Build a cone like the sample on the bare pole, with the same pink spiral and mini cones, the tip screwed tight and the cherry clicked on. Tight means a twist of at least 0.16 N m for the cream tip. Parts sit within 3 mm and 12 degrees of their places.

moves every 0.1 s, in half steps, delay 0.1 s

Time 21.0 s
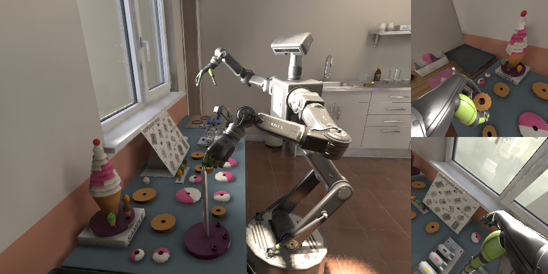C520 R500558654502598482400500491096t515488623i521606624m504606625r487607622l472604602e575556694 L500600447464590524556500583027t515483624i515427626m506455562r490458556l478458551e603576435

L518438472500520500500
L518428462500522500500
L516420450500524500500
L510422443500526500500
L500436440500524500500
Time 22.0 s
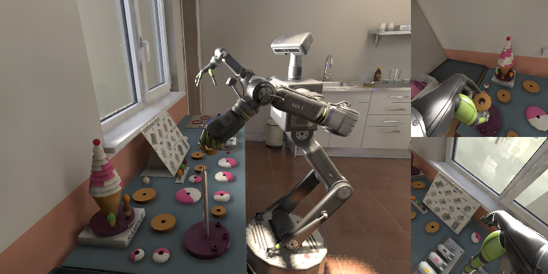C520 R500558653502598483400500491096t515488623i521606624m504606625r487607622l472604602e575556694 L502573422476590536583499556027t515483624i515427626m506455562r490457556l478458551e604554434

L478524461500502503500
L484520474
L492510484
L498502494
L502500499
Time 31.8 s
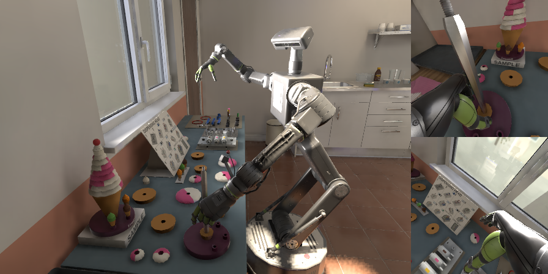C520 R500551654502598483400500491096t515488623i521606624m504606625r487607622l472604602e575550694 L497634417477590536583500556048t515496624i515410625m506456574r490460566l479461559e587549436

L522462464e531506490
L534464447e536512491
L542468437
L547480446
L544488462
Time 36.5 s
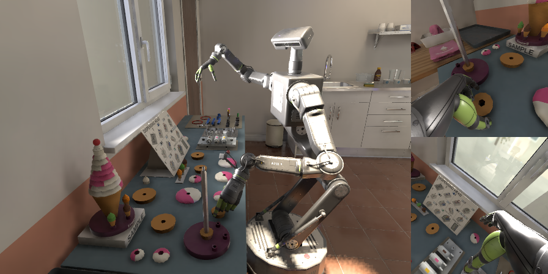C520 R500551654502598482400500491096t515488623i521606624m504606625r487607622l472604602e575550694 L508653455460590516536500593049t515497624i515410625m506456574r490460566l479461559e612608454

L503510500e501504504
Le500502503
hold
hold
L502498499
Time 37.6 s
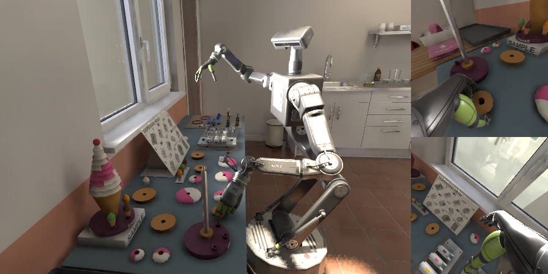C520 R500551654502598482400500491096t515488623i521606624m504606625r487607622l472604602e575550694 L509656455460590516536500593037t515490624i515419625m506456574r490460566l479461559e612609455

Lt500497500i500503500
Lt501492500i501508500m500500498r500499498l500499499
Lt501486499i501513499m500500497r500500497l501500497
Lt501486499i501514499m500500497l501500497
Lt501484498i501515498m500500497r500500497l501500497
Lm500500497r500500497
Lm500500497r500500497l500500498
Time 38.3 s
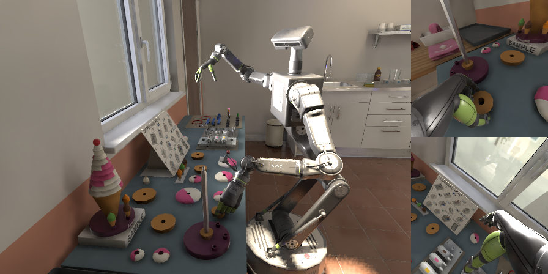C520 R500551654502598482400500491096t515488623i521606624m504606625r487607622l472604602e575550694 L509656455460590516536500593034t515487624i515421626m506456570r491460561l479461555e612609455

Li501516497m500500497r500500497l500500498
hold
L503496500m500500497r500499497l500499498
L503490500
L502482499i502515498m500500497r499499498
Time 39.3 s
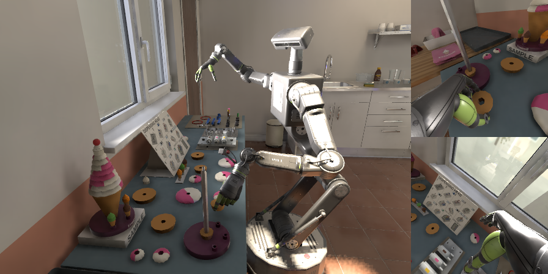C520 R500551654502598482400500491096t515488623i521606624m504606625r487607622l472604602e575550694 L507644453460590515535500594034t515488624i515421625m506455563r490458556l478459551e610604451

L484454471
L486462470
L487464475
L493470485
L498480491498498501500
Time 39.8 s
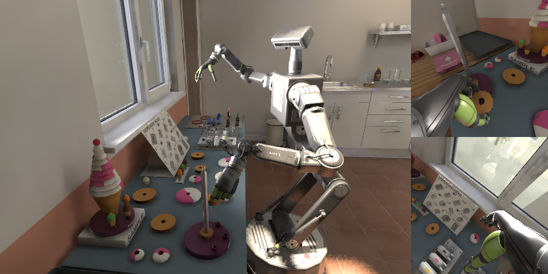C520 R500551654502598483400500491096t515488623i521606624m504606625r487607622l472604602e575550694 L503634446460590515535500594034t515487624i515421625m506455563r490457555l478458550e606600447

L500490497
hold
hold
hold
B499496504
B496485516
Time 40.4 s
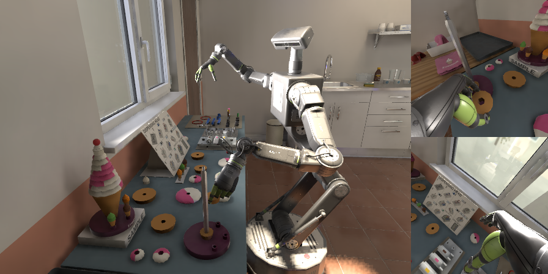C520 R500551654502598483400500491096t515488623i521606624m504606625r487607622l472604602e575550694 L503633446460590514534500594034t515487624i515421625m506455563r490457555l478458550e606599447

B493471529
B492464536
B492467533
B494478521
hold
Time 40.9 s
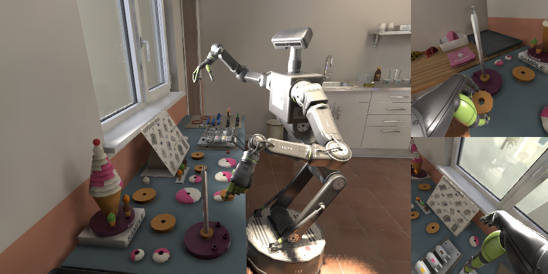C520 R495552658504598482402500480096t515488623i521606624m504606625r487607622l472604602e565550705 L521631451458590509524501597034t515487624i515421625m506455563r490457555l478458550e623600463

hold
hold
hold
hold
L503490510
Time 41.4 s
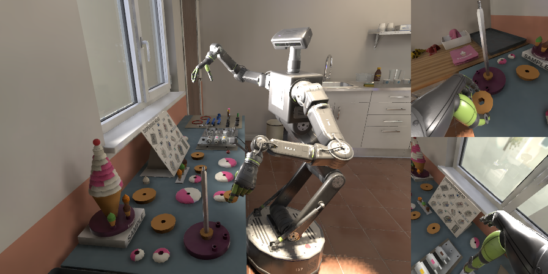C520 R494551654504599483402501479096t515488623i521606624m504606625r487607622l472604602e564550705 L521633448458590510523500597034t515487624i515421625m506455563r490457555l478458550e623599463

hold
hold
hold
hold
L505492496
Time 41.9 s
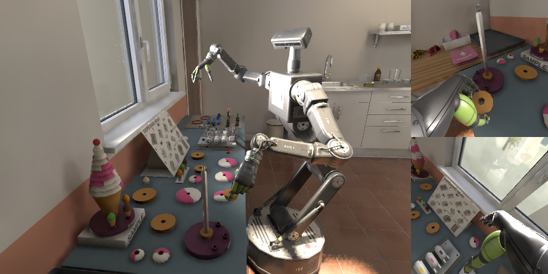C520 R494551656504598483402500480096t515488623i521606624m504606625r487607622l472604602e565550705 L521632450458590510523500597034t515487624i515421625m506455563r490457555l478458550e623599463

L508484491
L513472481
L517460470
L520446458
L521434449
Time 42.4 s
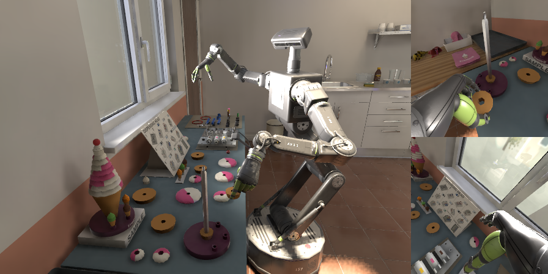C520 R494551656504598483402500480096t515488623i521606624m504606625r487607622l472604602e565550705 L523627446458590510523501597034t515487624i515421625m506455563r490457555l478458550e625596461

L514422447500498500500e504454476
L502416449e490450475
L489412455500498500500e477446475
L478412461e468438474
L473420468e464440478
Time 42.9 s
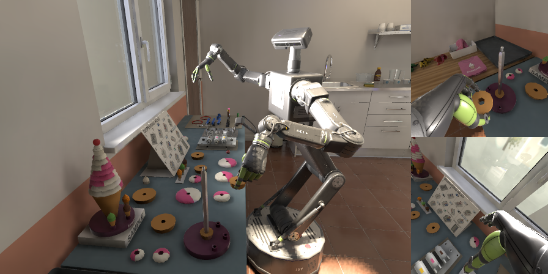C520 R494551656504598483402500480096t515488623i521606624m504606625r487607622l472604602e564550705 L524607432458590509522500597034t515487624i515421625m506455563r490457555l478458550e624583454

L473428470500498500500t500485499
L473438470
L470446470
L465450467
L461452465500498503500
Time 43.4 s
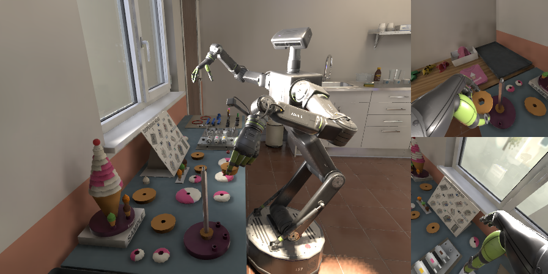C520 R494551656504598483402500480096t515488623i521606624m504606625r487607622l472604602e565550705 L516589423459591509521500598034t514488624i515421625m506455563r490457555l478458550e613572451

L459458466
L464466472
L476478483500500500500
L488486492
L496492495
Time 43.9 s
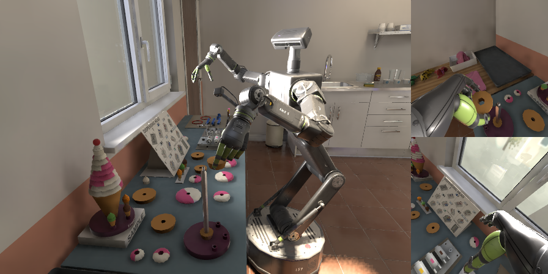C520 R494551656504598483402500480096t515488623i521606624m504606625r487607622l472604602e565550705 L505580414459591509521499598034t514488625i515421625m506455563r490457555l478458550e596572454

hold
L500496500
hold
hold
hold
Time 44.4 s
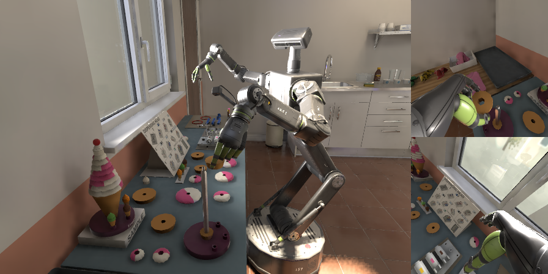C520 R494551656504598483402500480096t515488623i521606624m504606625r487607622l472604602e565550705 L504579413458590509521500598034t514488625i515421625m506455563r490457555l478458550e594572454

hold
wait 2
L497498505
L490498510
L478498518
L469500523498498501500
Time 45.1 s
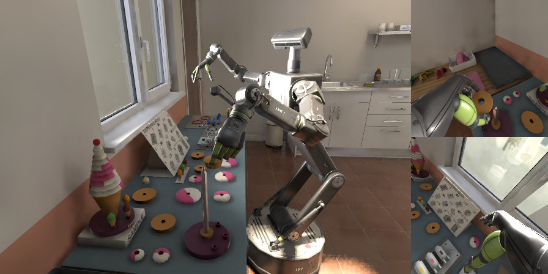C520 R494551656504598483402500480096t515488623i521606624m504606625r487607622l472604602e565550705 L502579415458590509521500598034t514488625i515421625m506455563r490457555l478458550e592573455

L471502521
L477506519t502485498
L487510513
L497514505501500502500
L501516502
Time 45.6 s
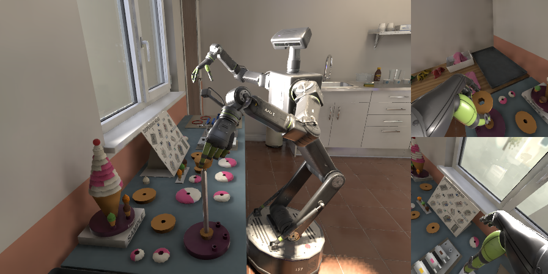C520 R494551656504598483402500480096t515488623i521606624m504606625r487607622l472604602e565550705 L496581419458590508520500598034t515488624i515421625m506455563r490457555l478458550e587574457

L503518500
L503518500
L501520502
L501526502
L503532500
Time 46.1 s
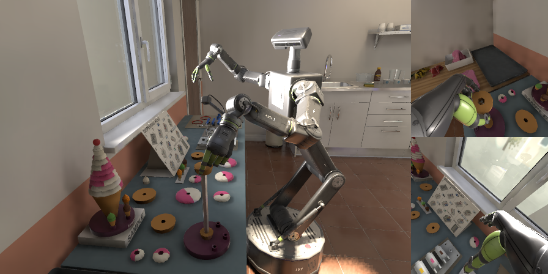C520 R494551656504598483402500480096t515488623i521606624m504606625r487607622l472604602e565550705 L496587419457590509520500598034t515488624i515421625m506455563r490457555l478458550e589576457

L503546500
L501558502
L500572500
L500580500
L503584500e515526506
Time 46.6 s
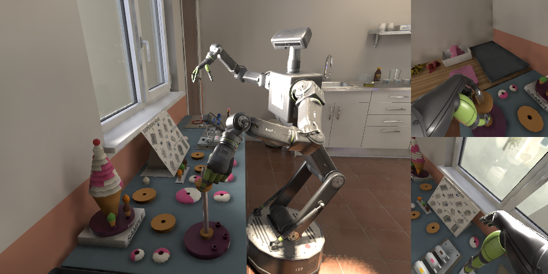C520 R494551656504598483402500480096t515488623i521606624m504606625r487607622l472604602e565550705 L496604419457590509520500598035t515488624i515422625m506455563r490457555l478458550e592582458

L503584500e511524507
L502584499e506526511
L500584500e501530514
L500582500e497530515
L500580500e496528517
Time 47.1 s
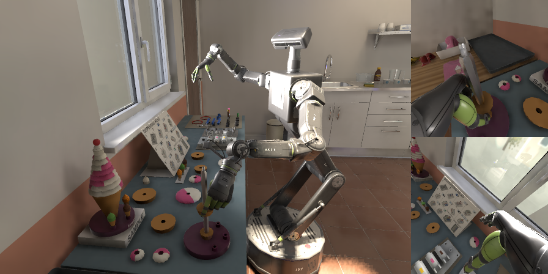C520 R494551656504598483402500480096t515488623i521606624m504606625r487607622l472604602e565550705 L496628419457590509520500598035t514488624i515422625m506455563r490457555l478458550e595590461

L501570502498498501500e494524515
L502556499
L500540500
L500526500499500498500
L501516502
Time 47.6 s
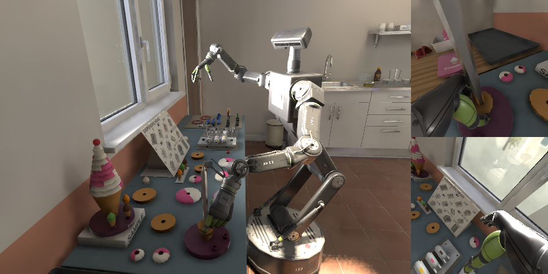C520 R494551656504598483402500480096t515488623i521606624m504606625r487607622l472604602e565550705 L496644419457590508520500598035t514489624i515422625m506455563r490457555l478458550e594596464

L500508500
L502502499
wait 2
L500500500t502488499i501510499
Lt500496500i500503500
Lt500501500i500499500
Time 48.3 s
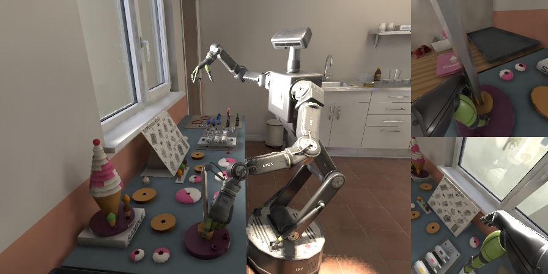C520 R494551656504598483402500480096t515488623i521606624m504606625r487607622l472604602e565550705 L496646419457590508520500598036t514489624i515422625m506455563r490457555l478458550e594597465

Lt500503500i500497500
Lt500505500i500495500
L503498500t501509500i500489500m500501505r500502504l500502504
Lt501503500i500494500m500501506l500501503
L507490499t501508500i500488500m500500506r500502507l501502505
L511480501m500500506r500500504l501501502
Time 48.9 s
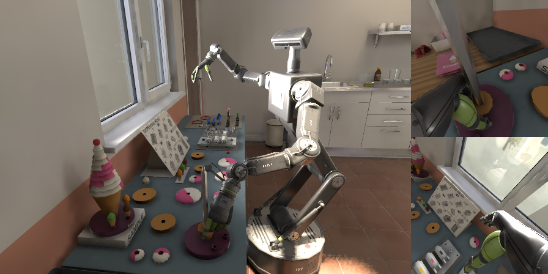C520 R494551656504598483402500480096t515488623i521606624m504606625r487607622l472604602e565550705 L496646419458590508520500598048t515497624i515412625m506456568r490459559l478459554e594597465

L524470507m500500505r500500502l500500502
L537464514m500500504r500500502l500500502
L547462523
L551468541r500500502
L549476560r500500502l500500502
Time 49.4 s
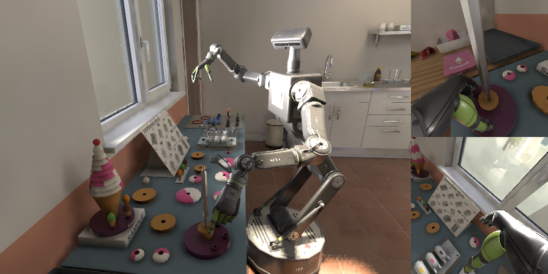C520 R494551656504598483402500480096t515488623i521606624m504606625r487607622l472604602e565550705 L503639422457590508519501598058t515503624i515404626m506456574r490459564l478460557e604594461

L544484575500504500500
L530488587500510500500l501500501e540484488
L513490595502518499500l501500501
L500490601502522499500
L488490605502524499500
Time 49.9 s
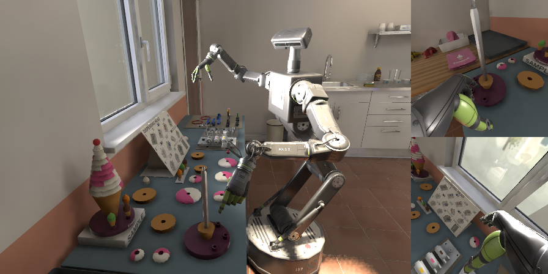C520 R494551656504598483402500480096t515488623i521606624m504606625r487607622l472604602e565550705 L512635443458590511526501596058t515503624i515404626m506456574r490459566l479460559e616590457

L481492606502526499500
L477492604500526500500
L478492603500526500500
L477492604501526502500e467524519
L477494601501524502500e461524522
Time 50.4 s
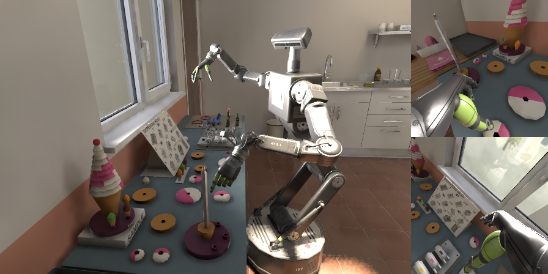C520 R494551656504598483402500480096t515488623i521606624m504606625r487607622l472604602e564550705 L507633472462590520548500588058t515503624i515404626m506456574r490459566l479460560e611597461

L478496603500524500500e459528526
L481498603500524500500e458528531
L484498604500526500500
L487502607502526499500
L488504605502524499500
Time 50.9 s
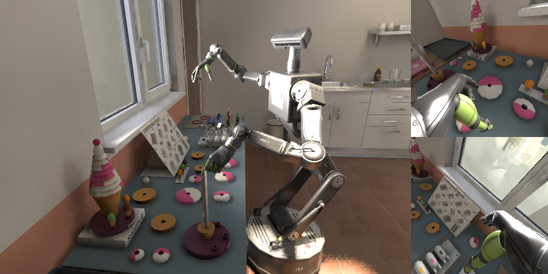C520 R494551656504598483402500480096t515488623i521606624m504606625r487607622l472604602e565550705 L502632501468590528567501574058t515503624i515404626m506456574r490459566l479460560e600604469

L490504604500524500500
L490508604500526500500e460520540
L489512600501524502500e460518540
L489516594501522502500e463518543
L489520579500516500500
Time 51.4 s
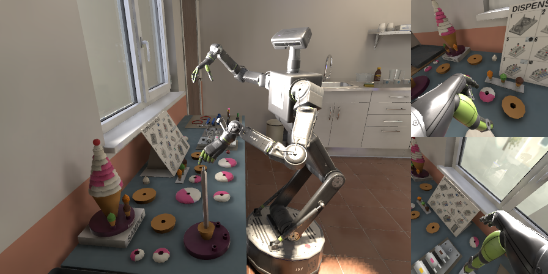C520 R494551656504598483402500480096t515488623i521606624m504606625r487607622l472604602e565550705 L498634530476590535583500556058t515503624i515404626m506456574r490459566l479460560e589611480

L488520559500510500500
L491520536
L494514515501502502500
L498506504
L500502500
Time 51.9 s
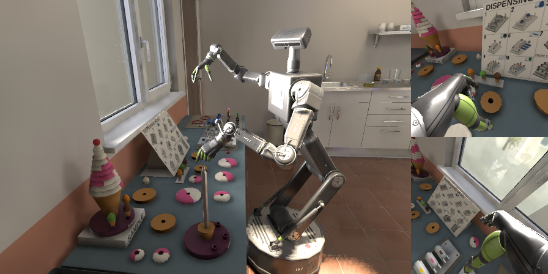C520 R494551656504598483402500480096t515488623i521606624m504606625r487607622l472604602e565550705 L495640545479590537587500549058t515503624i515404626m506456574r490459566l479460560e584615489

hold
L502500499
hold
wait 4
L502498496
hold
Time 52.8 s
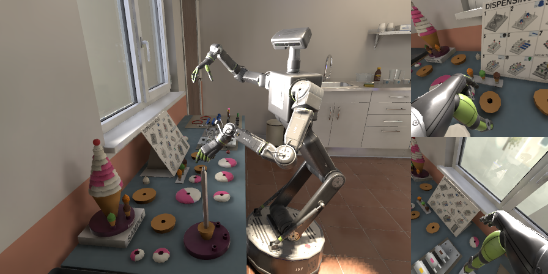C520 R494551656504598483402500480096t515488623i521606624m504606625r487607622l472604602e565550705 L495641545479590538587500549058t515503624i515404626m506456574r490459566l479460560e584615489

L503498497
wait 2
L497502503
L491510505
L482520512
L474532516
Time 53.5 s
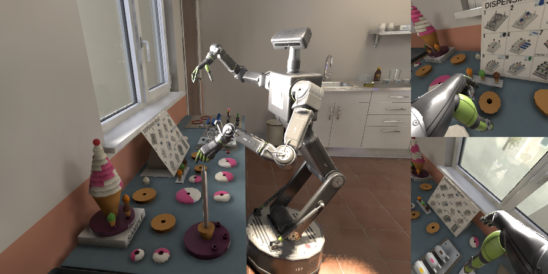C520 R494551656504598483402500480096t515488623i521606624m504606625r487607622l472604602e565550705 L493643546479590537587500549058t515503624i515404626m506456574r490459566l479460560e583616491

L476538515500500500500
L485540510
L493536504
L500528500
L503520497
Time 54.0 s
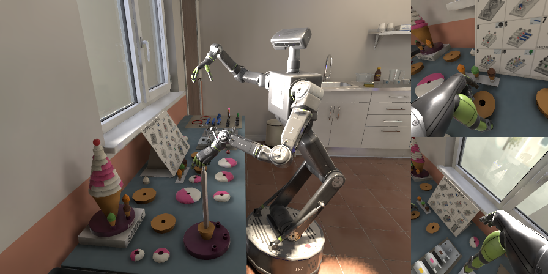C520 R494551656504598483402500480096t515488623i521606624m504606625r487607622l472604602e565550705 L488653549479590537587500548058t515503624i515404626m506456574r490459566l479460560e582618496

L503514497
L502506499
hold
hold
hold
Lt500494500i500504500
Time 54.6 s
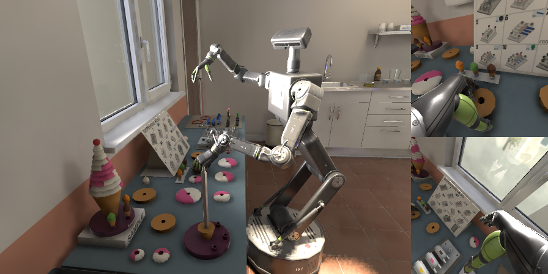C520 R494551656504598483402500480096t515488623i521606624m504606625r487607622l472604602e565550705 L488656549479590537587500549058t515503624i515404626m506456574r490459566l479460560e582618497

hold
Lt500494500i500504500
Lt500495500i500504500
Lt500495500i500504500
Lt500495500i500504500
Lt500495500i500504500
Lt500498500i500502500
Lt500493500i500507500m500500498r500500499l500500499
Lt501487500i501513500m500500497r500500497l500500497
Lt501485499i501514500m500500497
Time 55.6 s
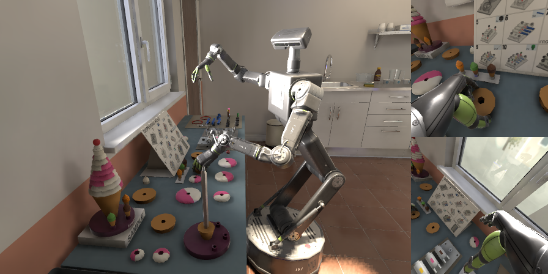C520 R494551656504598483402500480096t515488623i521606624m504606625r487607622l472604602e565550705 L488656549479590537587500549043t515492624i515412625m506456573r490459565l479460559e582618497

Lt501484499i501515500m500500497r500500497l501500497
Lm500500497r500500497l501499498
Lm500500497l501499498
Lm500500497r500500497l500500498
L503492497
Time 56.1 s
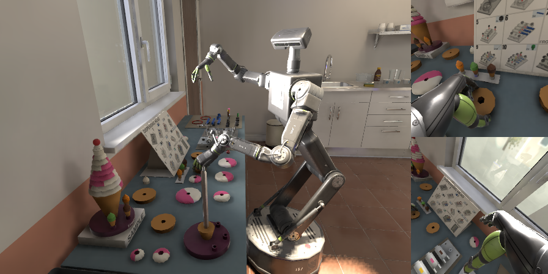C520 R494551656504598483402500480096t515488623i521606624m504606625r487607622l472604602e565550705 L488656549479590537587500549041t515491624i515413626m506456568r490459561l479460555e582618497

L503484497m500500497r500499497l500500498e494492492
L505470488
L510456474m500500497r500499498l500499498
L514442455
L521436437
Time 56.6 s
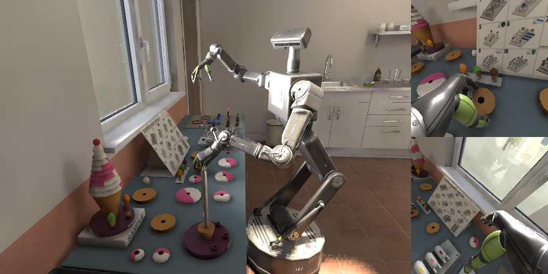C520 R494551656504598483402500480096t515488623i521606624m504606625r487607622l472604602e565550705 L490649545479590537587500549041t515491624i515413626m506456564r490458557l478459552e583615491

L525432423m500499499r499499499l500499499
L527434416e525458430
L527438413e530452429
L527438410
L529440409502494499500
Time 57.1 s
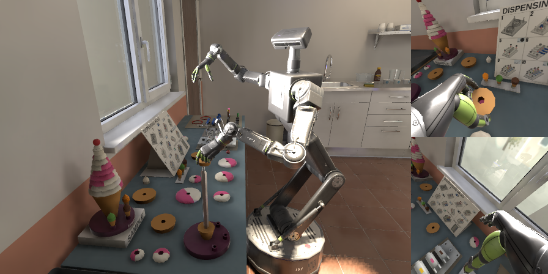C520 R494551656504598483402500480096t515488623i521606624m504606625r487607622l472604602e565550705 L495633526479590537587501549042t515491624i515413626m506455563r490458556l478458551e589607476

L526442409500486500500
L526442409500480500500
L526442409500476500500
L526442409500474500500
L525444410500474500500e532448463
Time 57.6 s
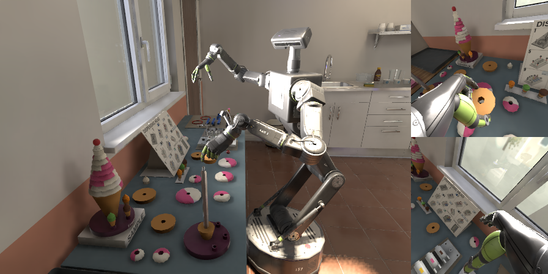C520 R494551656504598483402500480096t515488623i521606624m504606625r487607622l472604602e565550705 L503615498473590533578500563042t515491624i515413626m506455562r490458556l478458551e601592460

L525444410500476500500
L522442410500476500500
L521442408500474500500
L519444407500474500500
L519446407500474500500
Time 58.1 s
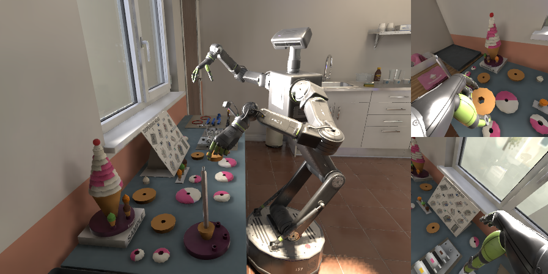C520 R494551656504598483402500480096t515488623i521606624m504606625r487607622l472604602e565550705 L508602475466590527562500578042t515491624i515413626m506455562r490458556l478458551e608581454

L516446406500474500500
L515448405500474500500
L512450405500476500500
L508454403500474500500
L503456402500474500500
